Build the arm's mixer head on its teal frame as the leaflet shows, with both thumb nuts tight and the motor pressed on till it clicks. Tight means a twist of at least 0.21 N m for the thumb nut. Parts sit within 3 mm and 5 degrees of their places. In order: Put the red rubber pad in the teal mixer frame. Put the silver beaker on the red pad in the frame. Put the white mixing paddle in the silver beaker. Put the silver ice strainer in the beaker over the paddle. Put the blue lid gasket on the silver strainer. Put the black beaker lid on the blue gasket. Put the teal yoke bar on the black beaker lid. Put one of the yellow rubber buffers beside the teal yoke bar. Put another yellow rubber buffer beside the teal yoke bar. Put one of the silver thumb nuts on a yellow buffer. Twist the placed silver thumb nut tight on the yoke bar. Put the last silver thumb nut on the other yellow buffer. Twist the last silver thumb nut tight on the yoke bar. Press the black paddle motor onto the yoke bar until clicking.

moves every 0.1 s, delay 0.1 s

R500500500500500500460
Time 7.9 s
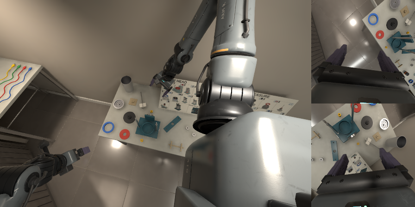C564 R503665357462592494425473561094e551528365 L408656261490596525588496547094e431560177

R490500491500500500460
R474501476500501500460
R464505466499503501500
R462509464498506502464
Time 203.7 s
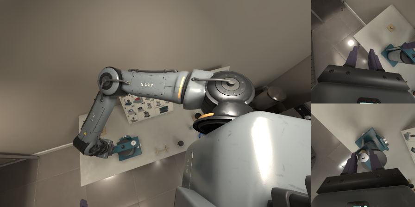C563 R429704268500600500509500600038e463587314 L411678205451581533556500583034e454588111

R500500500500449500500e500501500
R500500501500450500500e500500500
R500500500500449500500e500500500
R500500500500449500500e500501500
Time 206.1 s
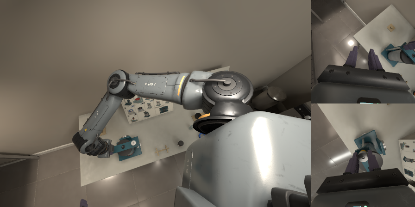C563 R429704268500600500506500600029e467596317 L411678205451581533556500583034e454589111

R499500500500551500500
R499500500501551500500
R499500500501551500500
R499500500500551500500
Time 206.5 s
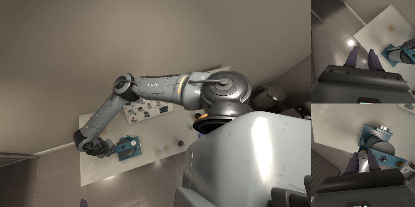C563 R429704268500600500575500566029e471603319 L411678205451581533556500583034e454588111

R499500500500551500500
R499500500500551500500
R499500500500551500500
R499500500500551500500e505509498
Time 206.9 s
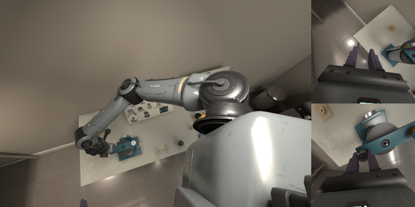C563 R429704268500600500600500494029e474609319 L411678205451581533556500583034e454589111

R499500500500551500500e502504499
R499500500500551500500e500502499
R499500500501551500500e500501499
R499500500500552500500e500501499
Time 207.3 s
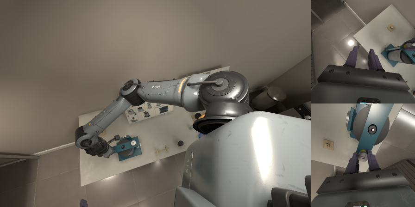C563 R429704268500600500567500426029e476612319 L411678205451581533556500583034e454588111

R499500500500552500500e500499500
R500501501500552500500
R500501500500549501500e504507499
R500501501500532500500
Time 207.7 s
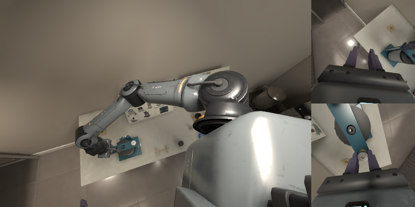C563 R428704268500600500496500400030e476613318 L411678205451581533556500583034e454589111

R500500500500512500500
hold
hold
R501500500500500500510
hold
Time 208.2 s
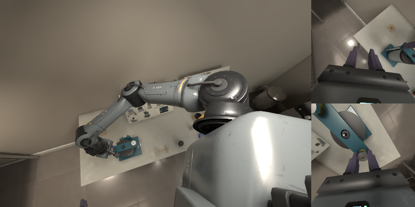C563 R428704268500600500478500402029e477614318 L411678205451581533556500583034e454589111

hold
hold
hold
hold
R499488500e495492503
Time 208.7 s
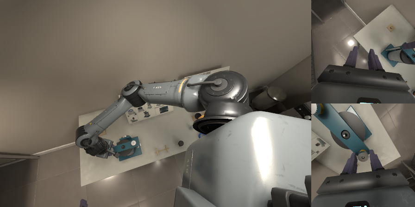C563 R429704268500600500478500402039e477614318 L411678205451581533556500583034e454589111

R499478500500497500500e490481507
R499484501500477500500e489479506
R501495500500456499500e491483503
R501500500500448499500e493487501
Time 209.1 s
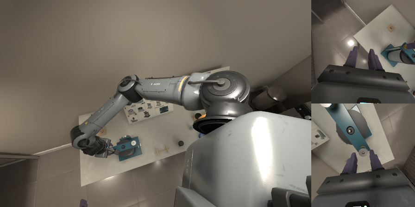C563 R428698268500600500502500400039e474607320 L411678205451581533556500583034e454588111

R500500500500447500500
R500500500500446500500
R500500500500446500500
R500499499500446500500e493485499
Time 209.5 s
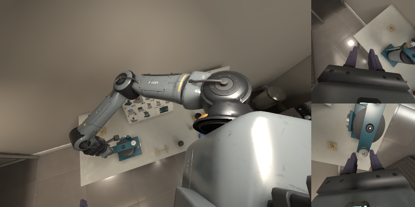C563 R429698268500600500575500434039e471602321 L411678205451581533556500583034e454588111

R499499499500446500500
R499500500500446500500
R500500501500447500500
R501500500500447500500e492484496
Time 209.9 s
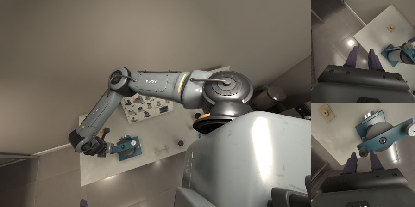C563 R428698268500600500599500511039e468596320 L411678205451581533556500583034e454589111

R500500500500446500500
R500500500500446500500
R503499498500451499525
R518496489500477498500
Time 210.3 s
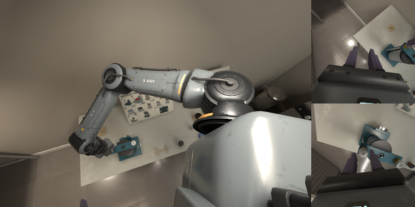C563 R429698268500600500560500580039e465589318 L411678205451581533556500583034e454588111

R533495479500504497500
R541497479500516496500e502506501
R541500483500518496500
R541504490501518496500
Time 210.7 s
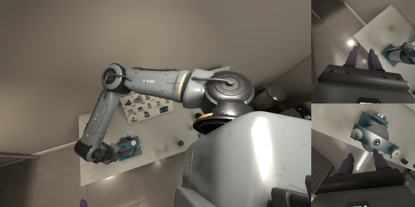C563 R443696260505600500563497578064e465589318 L411678205451581533556500583034e454588111

R541508495502518496500
R539511502502518496500
R539515506502517496500
R540517510503517496500
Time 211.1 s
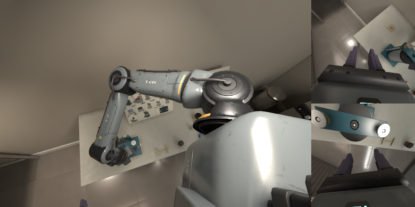C563 R461700259510599500581491558064e468595321 L411678205451581533556500583034e454588111

R540518511503517496500
R538519512503518496500e514516510
R538519512503518496500e514515510
R539518511503517496500
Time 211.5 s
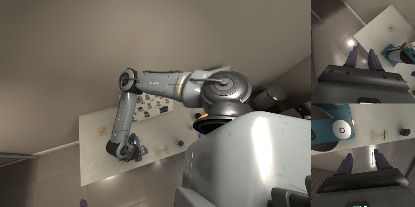C563 R478708264517599501593484533064e475603326 L411678205451581533556500583034e454588111

R540518511503517496500
R539519511503517496500
R539519511503517495500
R539518511503517496500
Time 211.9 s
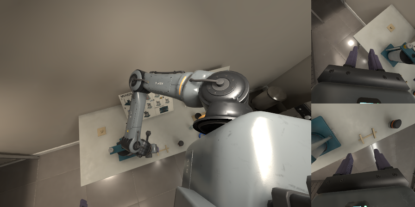C563 R496716269523597501597477506064e483611331 L411678205451581533556500583034e454588111

R538518512503517496500
R539518511503518496500
R538518511503518496500e524510512
R539518511503517496500e524508512
